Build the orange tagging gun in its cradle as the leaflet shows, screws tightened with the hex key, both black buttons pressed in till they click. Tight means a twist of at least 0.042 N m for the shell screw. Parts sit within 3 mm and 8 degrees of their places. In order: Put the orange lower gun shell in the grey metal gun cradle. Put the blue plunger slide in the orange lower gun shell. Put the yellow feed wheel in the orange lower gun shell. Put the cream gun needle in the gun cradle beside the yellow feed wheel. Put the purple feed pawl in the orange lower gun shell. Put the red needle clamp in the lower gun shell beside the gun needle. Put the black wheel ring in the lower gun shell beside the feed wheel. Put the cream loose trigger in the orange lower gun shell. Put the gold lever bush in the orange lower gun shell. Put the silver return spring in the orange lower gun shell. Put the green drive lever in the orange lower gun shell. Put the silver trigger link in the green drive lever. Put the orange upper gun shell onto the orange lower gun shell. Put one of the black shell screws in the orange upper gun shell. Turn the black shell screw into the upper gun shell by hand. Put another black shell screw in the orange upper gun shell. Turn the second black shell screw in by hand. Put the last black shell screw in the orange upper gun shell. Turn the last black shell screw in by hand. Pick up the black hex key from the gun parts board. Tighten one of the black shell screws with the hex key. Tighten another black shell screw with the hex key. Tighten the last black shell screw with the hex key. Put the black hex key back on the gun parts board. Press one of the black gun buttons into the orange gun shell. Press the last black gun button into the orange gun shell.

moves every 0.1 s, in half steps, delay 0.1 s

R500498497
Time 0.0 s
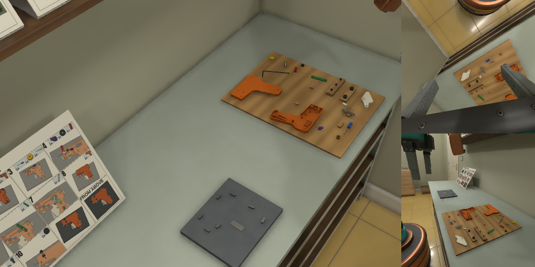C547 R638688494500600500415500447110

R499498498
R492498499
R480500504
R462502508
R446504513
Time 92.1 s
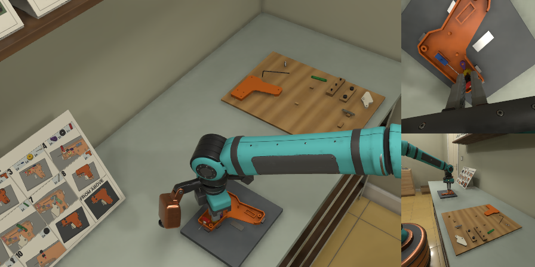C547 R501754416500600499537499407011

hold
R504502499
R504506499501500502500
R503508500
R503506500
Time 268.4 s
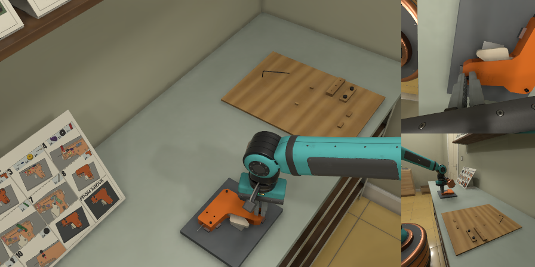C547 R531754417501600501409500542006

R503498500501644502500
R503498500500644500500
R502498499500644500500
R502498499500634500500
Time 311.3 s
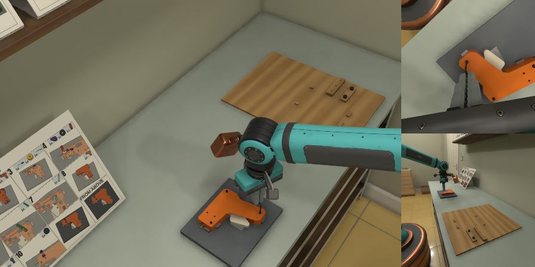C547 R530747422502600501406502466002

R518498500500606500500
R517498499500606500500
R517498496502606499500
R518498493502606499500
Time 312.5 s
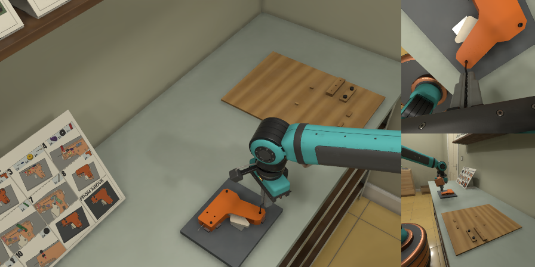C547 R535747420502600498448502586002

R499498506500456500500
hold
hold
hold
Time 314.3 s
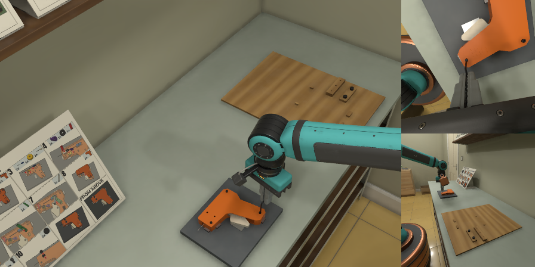C547 R535745420502600498428503569002

R493478495500428500500
R488480495501418502500
R484482493501414502500
R481486490501414502500
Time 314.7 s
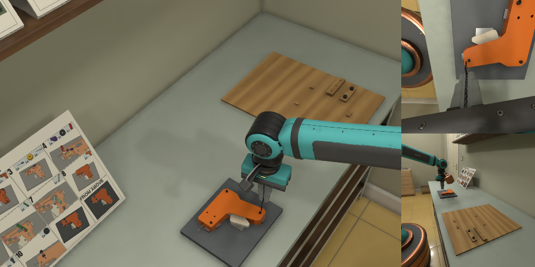C547 R533742420503600500405503532002

R480488488500414500500
R479492487500412500500
R477492488498412501500
R478494489498412501500
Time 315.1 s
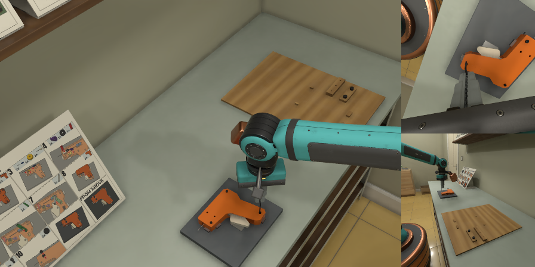C547 R529740418503600501402503481002

R478494489498412501500
R478496489500412500500
R477496488501412502500
R477496488501412502500
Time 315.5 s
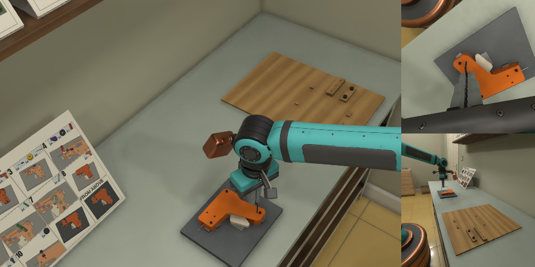C547 R525740416502600502423503436002

R477496488498412501500
R477496488498412501500
R477496488500412500500
R477498488500412500500
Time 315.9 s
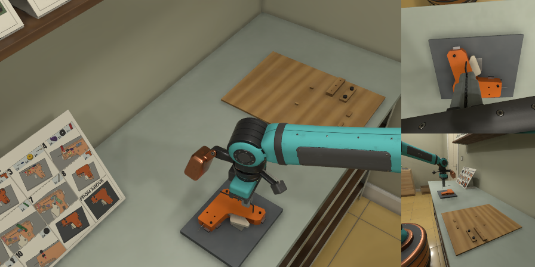C547 R521740414500600503464503407002

R478498489500412500500
R478498489498412501500
R478498489498412501500
R477498488500412500500
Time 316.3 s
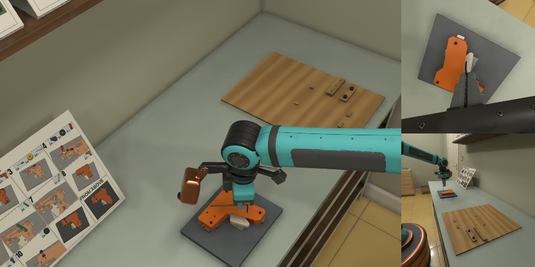C547 R516740412499600502521503402002

R477498488500412500500
R477498488500412500500
R480496488500412500500
R478498489500412500500
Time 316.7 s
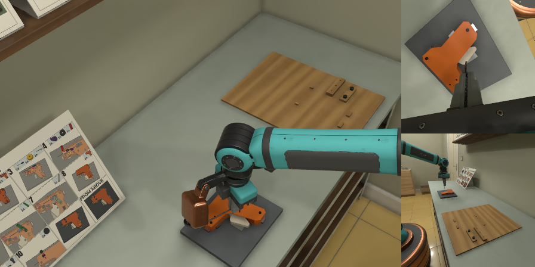C547 R512740411498600502566503425002

R478498489500412500500
R478500489500412500500
R477498488500412500500
R477498488498412501500
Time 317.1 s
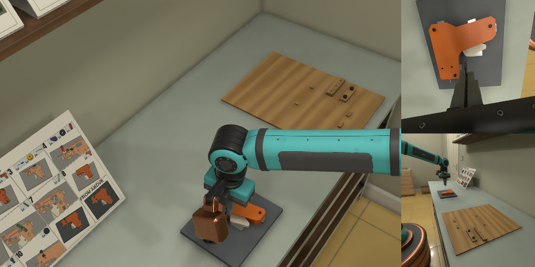C547 R509740409497600501592503461002

R477498488497412500500
R478500489499414498500
R481500490500418500500
R482500491500426500500
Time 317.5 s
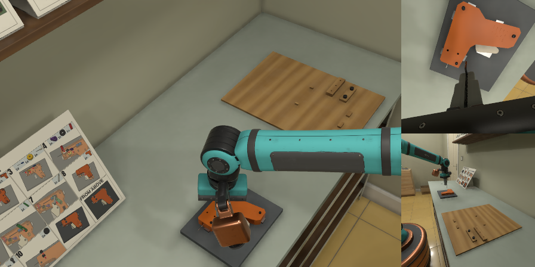C547 R505740407498600499599502510002

R485500491500438500500
R486504493500454500500
R489506493500468500500
R493506495
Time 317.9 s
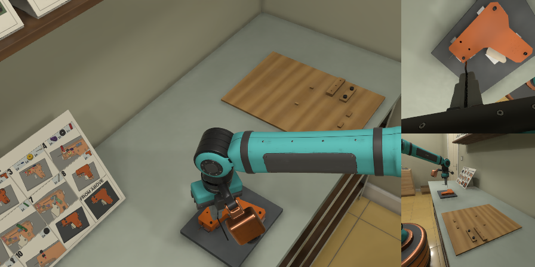C547 R502741406498600498592502540002

hold
hold
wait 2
R501504502502498499500
R500510503500498497500
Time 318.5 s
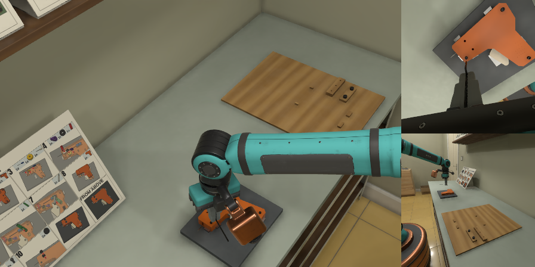C547 R501742406498600498590502542002

R500516503
R501516502
R503512500
R503508500
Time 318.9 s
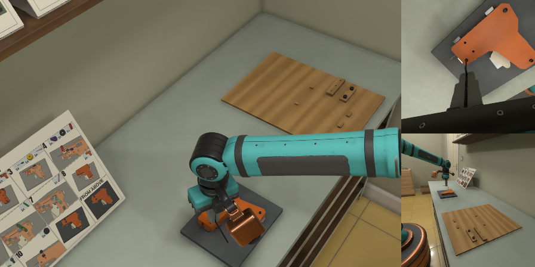C547 R501745406500600498590501543002

R503506500
R503506500
hold
R502502499
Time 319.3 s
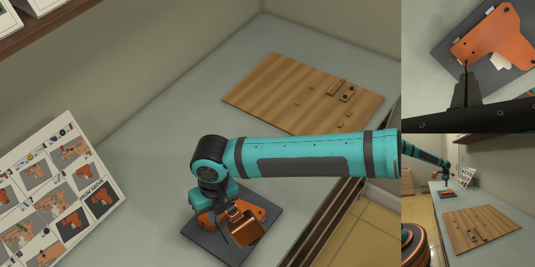C547 R501746406499600498590501543002

R502502499
hold
hold
R497498497500534500500
R492498496500568500500
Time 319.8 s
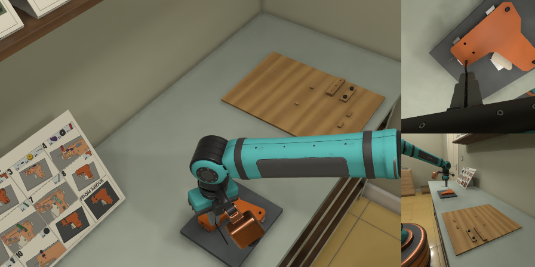C547 R501747406500600498590501543002

R487498497500598500500
R486498499500606500500
R486498501500608503500
R485498504500608503500
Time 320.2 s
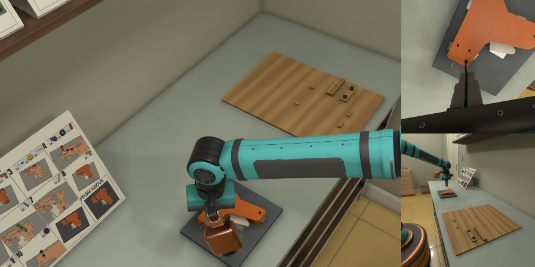C547 R499747406499600499600500492002

R487498506500608503500
R488498507500608503500
R490498510501608502500
R492498512501608502500
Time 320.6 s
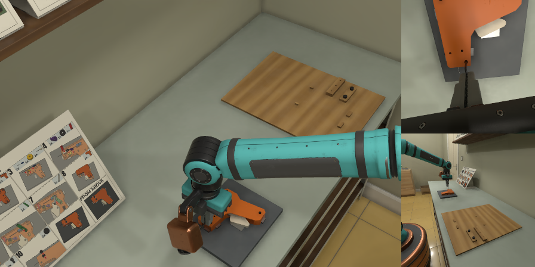C547 R496747407498600499576501435002

R493498514500606500500
R494498515500606500500
R497498515501606502500
R500498516501608502500
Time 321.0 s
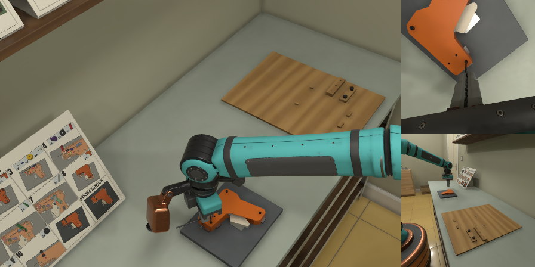C547 R495747409499600500524501403002

R504498515501608502500
R506498516501608502500
R510498515500608500500
R511498514502608499500
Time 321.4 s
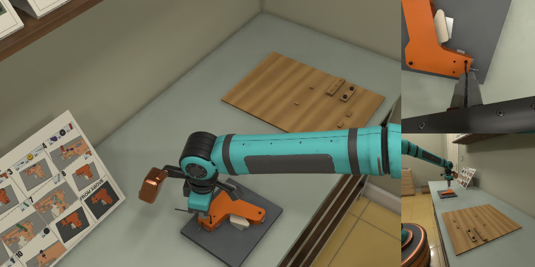C547 R495747412499600501463501407002

R513498513502608499500
R515498511502608499500
R518498509502606499500
R518498506500606500500
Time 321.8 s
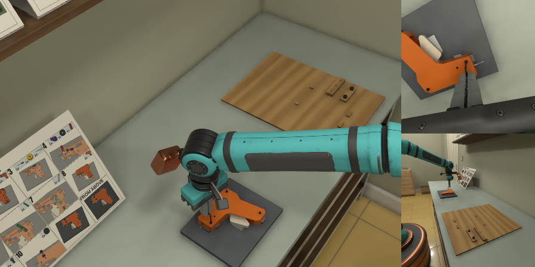C547 R497747414500600502412501453002

R518498503502606499500
R520498502500608500500
R520498499502608499500
R520498496500608500500
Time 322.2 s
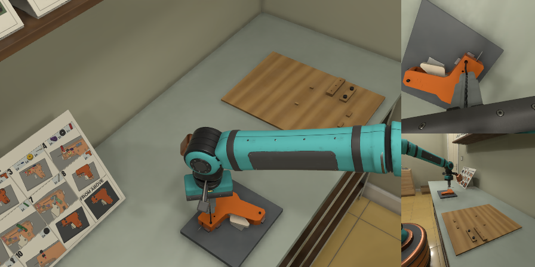C547 R499747415501600501400501505002

R518498493502608499500
R516498492500608500500
R515498490499608498500
R514498489499598498500
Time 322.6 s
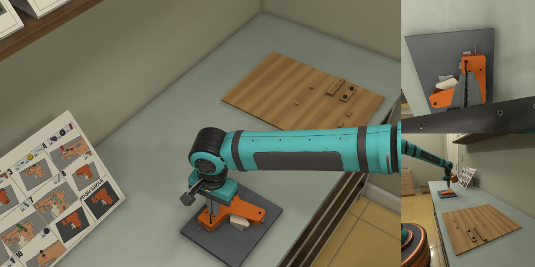C547 R502747414501600501427501568002

R508498494499554498500
R504498499499500498500
R498498504500458500500
R497498505500444500500
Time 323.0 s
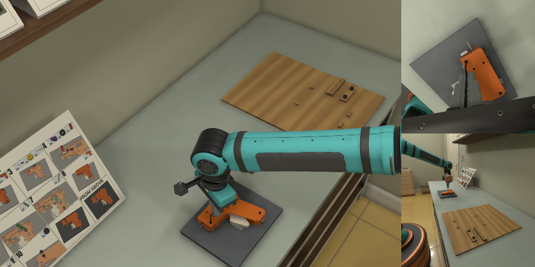C547 R503747413502600499438502578002

R497498505501456502500
hold
hold
hold
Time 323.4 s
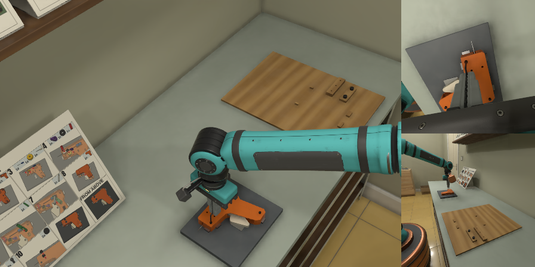C547 R502747414502600500424501565002

hold
hold
hold
hold
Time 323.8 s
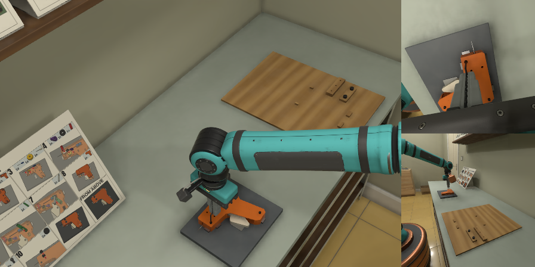C547 R502747414502600500424501565002

hold
hold
hold
hold
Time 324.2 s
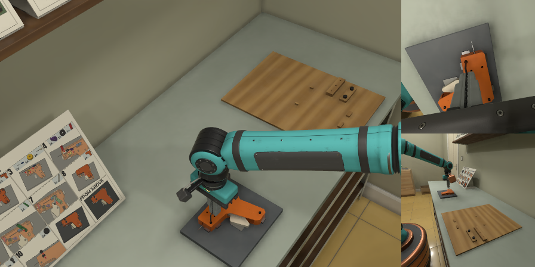C547 R502747414502600500424501565002

hold
hold
hold
R503496500
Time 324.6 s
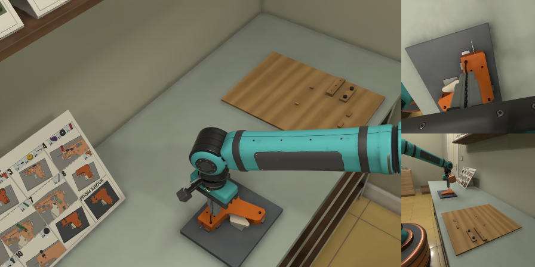C547 R502747414502600500424501565002

R503492500
R502490499
R502488499
R502490499
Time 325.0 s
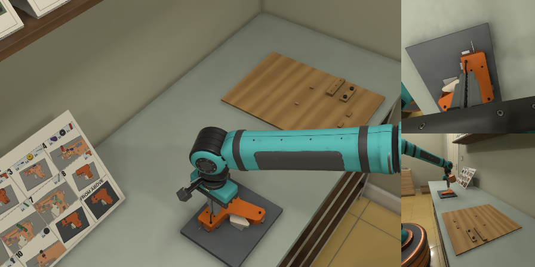C547 R502746414502600500424501565002

hold
hold
hold
hold
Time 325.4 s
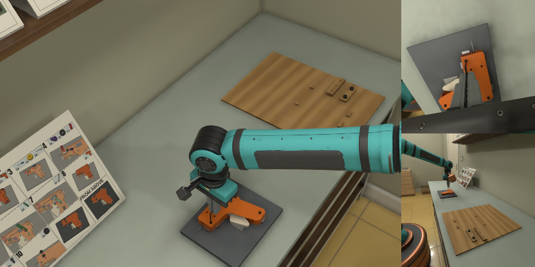C547 R502745414502600500424501565002

hold
hold
hold
hold
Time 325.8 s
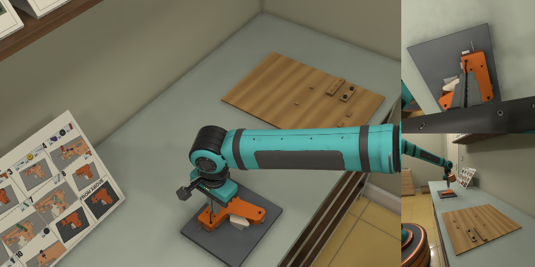C547 R502745414502600500424501565002

hold
hold
hold
hold
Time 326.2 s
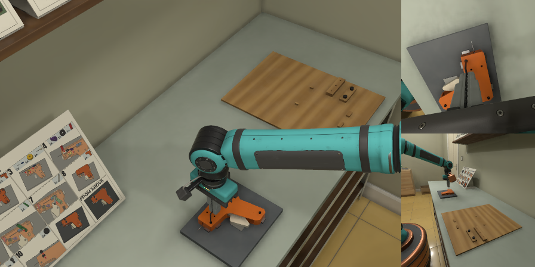C547 R502745414502600500424501565002

hold
hold
R509482514500504500500
R514470533500510500500
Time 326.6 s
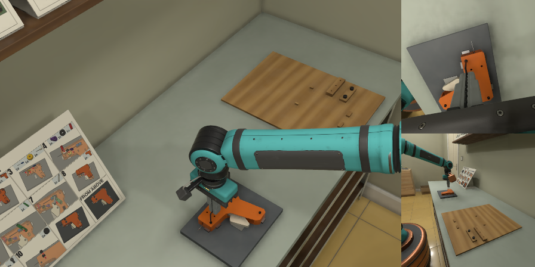C547 R502745414502600500424501565002

R527466574500516500500
R539474610500522500500
R546486641500526500500
R552492654500530500500
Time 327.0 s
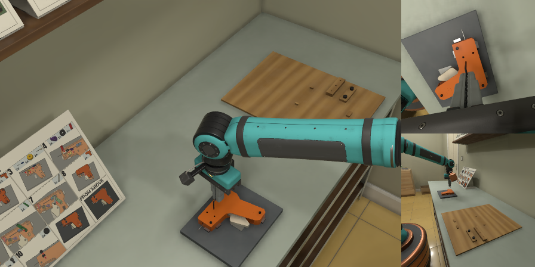C547 R506741426502600500430501572002

R555498657500530500500
R555498657503530500500
R555498657503530500500
R553496659503530500500
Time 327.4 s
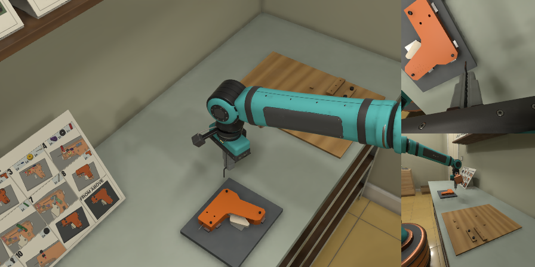C547 R514741452501600499444502583002

R554498660502530499500
R554496660502530499500
R555498657502530499500
R553498659503530500500
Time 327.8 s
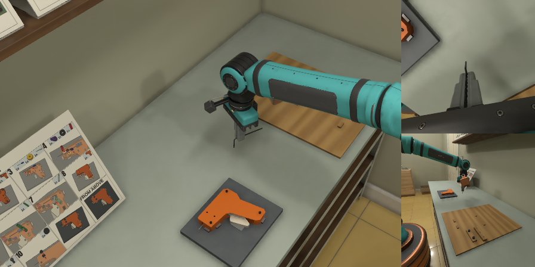C547 R523740478501600499459502591002

R553498659503530500500
R553498659503530500500
R553498659503532500500
R553498659500530500500
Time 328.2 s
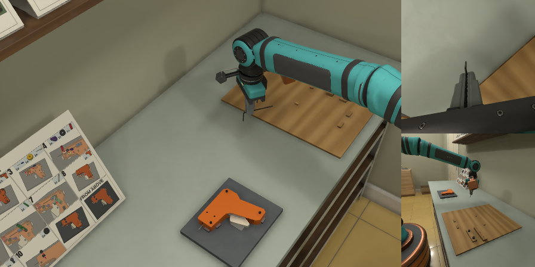C547 R532740507500600499477501597002

R553498659492530499500
R553498659482530497500
R553500659475530498500
R553502659472530497500
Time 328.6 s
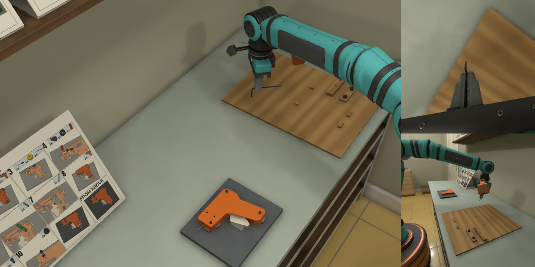C547 R540740530501600493492507599002

R552508654472530500500
R549518644470528501500
R539538616470526504500
R527556584470522504500
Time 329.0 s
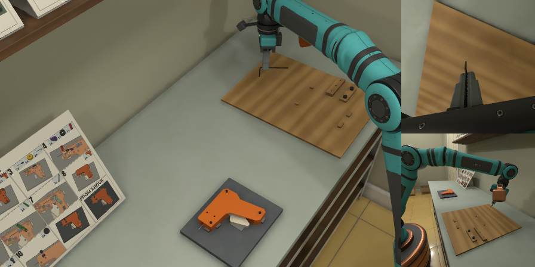C547 R548742556498597477509523597002

R514560545470516504500
R505550519473510504500
R503532503480504504500
hold
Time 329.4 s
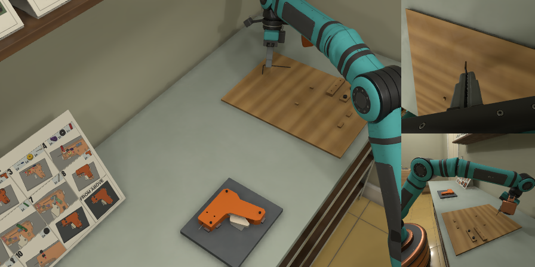C547 R551752564493592461516540590002

hold
R499498498
hold
hold
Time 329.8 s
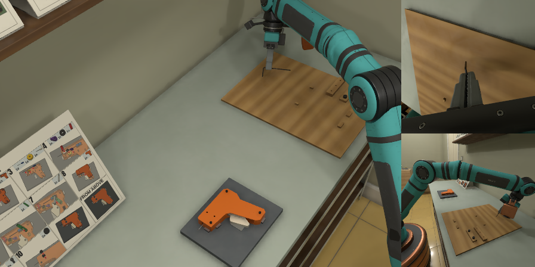C547 R551753564492591458516542589002

R500504497500500500509
R500512497502500499500
R500514503506500498500
R500512510513500497500
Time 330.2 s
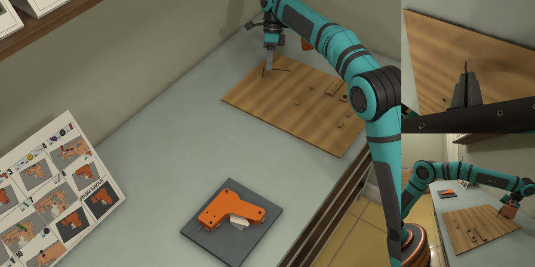C547 R551755564492591459516542589003

R503508516520500496500
R504510520527500496500
R504512520532500495500
R502514522535500495509
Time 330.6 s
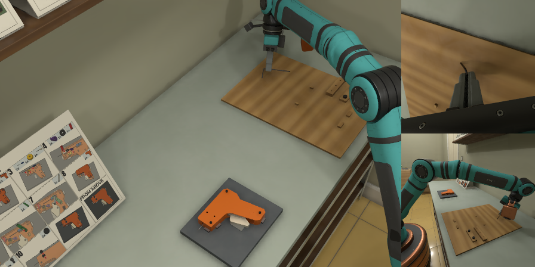C547 R552757568495595471517530594003

R502516519536500494500
R504518517536500494500
R504516515533500493500
R503512510529500494500
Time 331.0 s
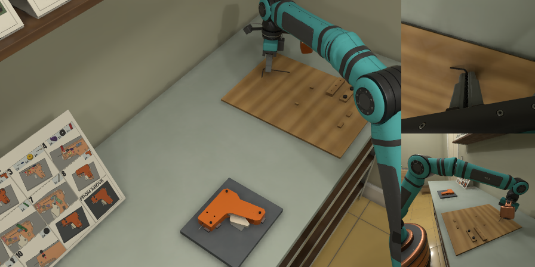C547 R552760571498599490518511598003

R502508506522500495500
R501504502514500499500
R500500500
hold
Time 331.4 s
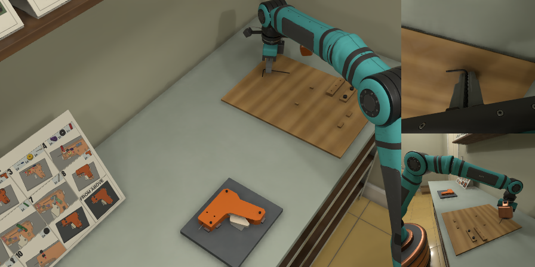C547 R552762572500600500518500598004

hold
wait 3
R497496497
hold
hold
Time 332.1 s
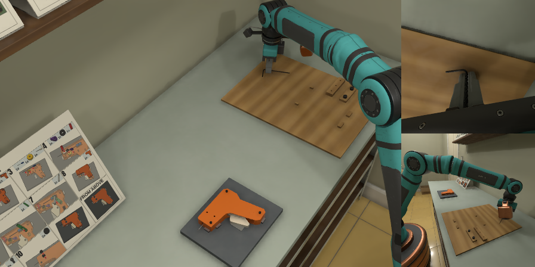C547 R552762572499600500518500598003

R499498496502500499515
R500498497502500499511
hold
hold
